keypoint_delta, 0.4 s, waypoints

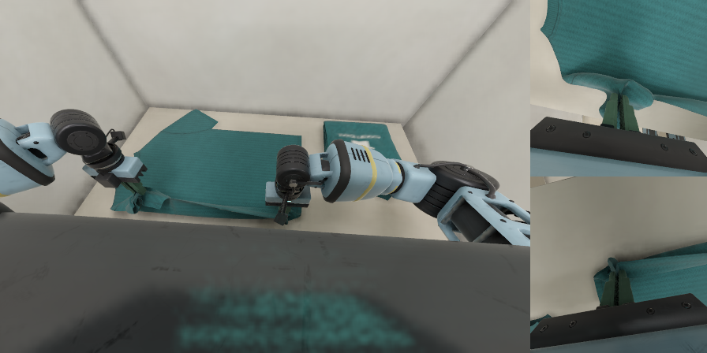R 57 511 196, 0 100 -8, -100 0 6, 4. L -367 455 239, -1 100 -10, 100 0 -6, 6. Base. Camera 1373, 0 85 53, 100 0 0

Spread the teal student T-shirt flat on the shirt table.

R498500476496500500505500499 L498500477505500499496500500 B524500500
